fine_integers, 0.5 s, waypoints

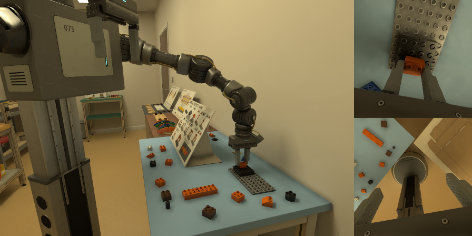R 362 -132 487, 0 0 -100, 0 -100 0, 110. L 619 305 49, 0 0 -100, -83 -56 0, 31. Camera 657 -508 439, -38 90 -23, 93 38 -3
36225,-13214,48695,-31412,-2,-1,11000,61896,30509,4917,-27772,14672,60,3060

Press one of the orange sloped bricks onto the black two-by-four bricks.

36302,-13213,48659,-31412,-7,12,11000,61908,30506,4094,-27783,14676,51,1960
